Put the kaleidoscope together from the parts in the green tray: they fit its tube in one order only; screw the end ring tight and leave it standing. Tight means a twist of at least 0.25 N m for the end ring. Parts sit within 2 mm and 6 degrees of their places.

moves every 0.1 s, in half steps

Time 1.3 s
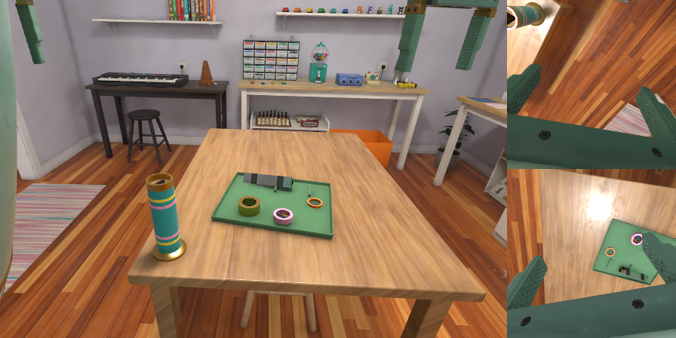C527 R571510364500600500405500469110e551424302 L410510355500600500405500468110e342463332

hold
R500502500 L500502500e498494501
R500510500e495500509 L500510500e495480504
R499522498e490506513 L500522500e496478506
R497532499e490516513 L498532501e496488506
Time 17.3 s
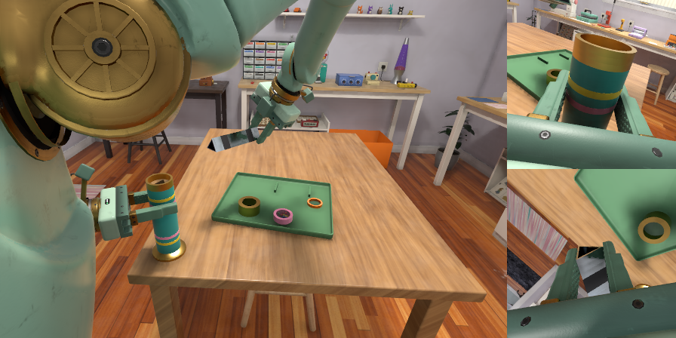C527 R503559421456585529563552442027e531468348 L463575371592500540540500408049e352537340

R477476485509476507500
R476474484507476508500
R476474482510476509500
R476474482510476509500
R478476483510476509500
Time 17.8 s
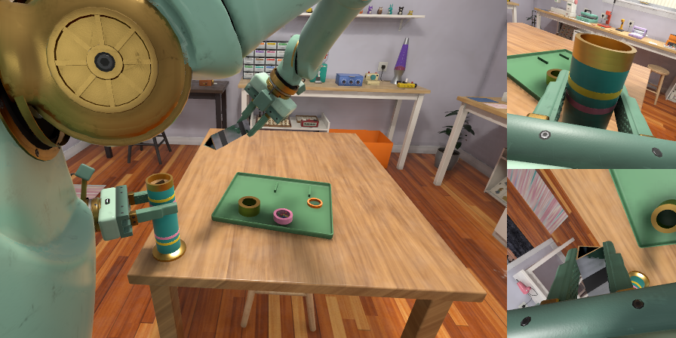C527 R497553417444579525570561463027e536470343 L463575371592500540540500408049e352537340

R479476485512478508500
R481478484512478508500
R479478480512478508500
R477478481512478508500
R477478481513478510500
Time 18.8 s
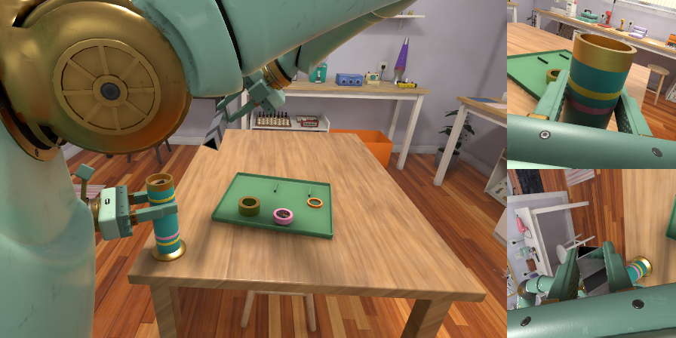C527 R485540407424563516564576509027e544477334 L463575371592500540540500408049e352537340

R478478476517482511500
R480476478517482511500
R479478478517482511500
R479480478520484512500
R479480478520484512500
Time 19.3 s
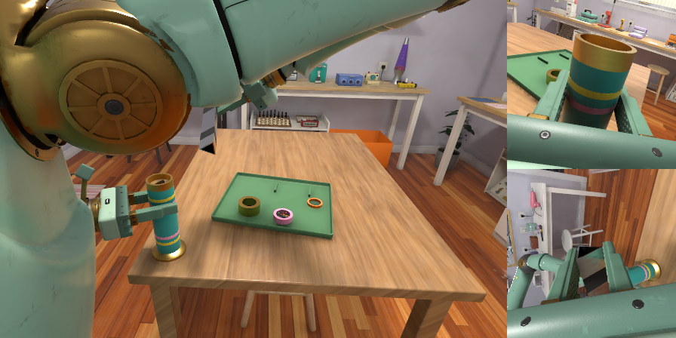C527 R479535401416552513553578532027e546480329 L463575371592500540540500408049e352537340

R480478476519484510500
R480480476520486507500
R482482477520488507500
R482482477520488507500
R482482477521486509500
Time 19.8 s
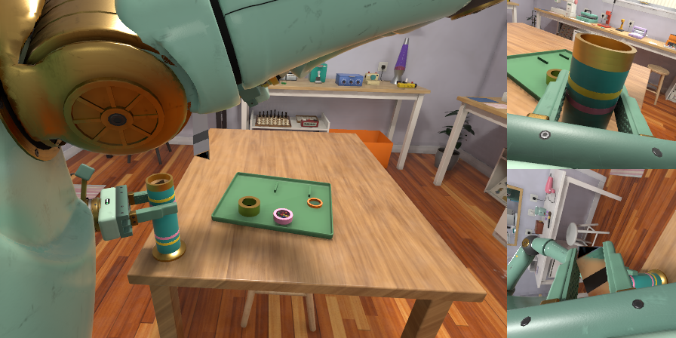C527 R475530396411544511543574551027e548482325 L463575371592500540540500408049e352537340

R482480475521486509500
R480480476521488509500
R482480475523490510500
R483482474523490510500
R483484474523490510500
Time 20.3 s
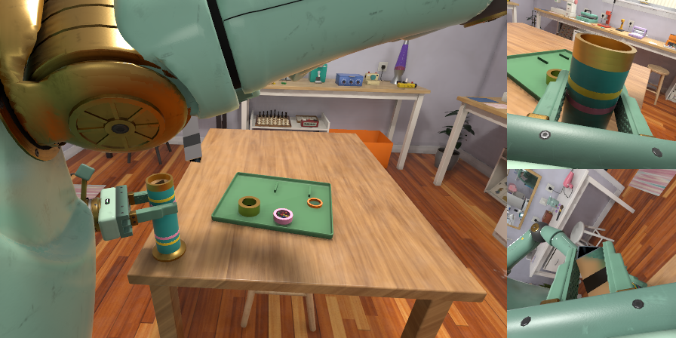C527 R469525389406533509529563572027e549483321 L463575371592500540540500408049e352537340

R482486477521490511500
R482488477521490511500
R484490476523490510500
R484492476524490512500
R483494474524492512500
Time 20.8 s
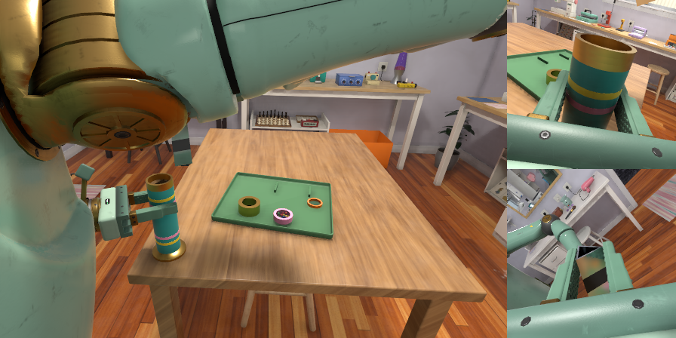C527 R465522382402521506516548586027e551487319 L463575371592500540540500408049e352537340

R485496474526492511500
R485498472530492510500
R485496472532494511500
R485494472530494512500
R486496471530494512500
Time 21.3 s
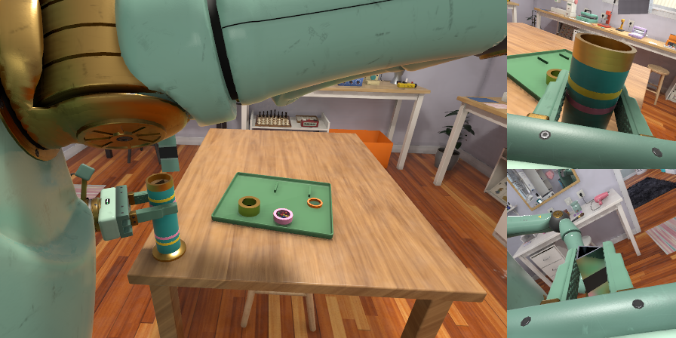C527 R461521376401510504507526596027e552490316 L463575371592500540540500408049e352537340

R486496475530496510500
R488496479524496508500
R490498480520498507500
R492498486515498505500
R497500493510498503500
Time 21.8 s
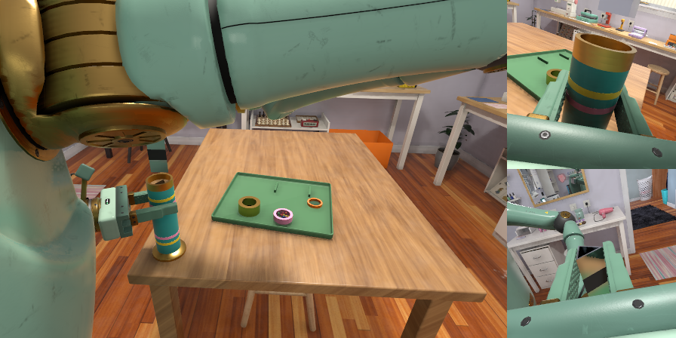C527 R458520370400501503503503600027e552492315 L463575371592500540540500408049e352537340

R499510496
R499516498
R500512500
hold
hold
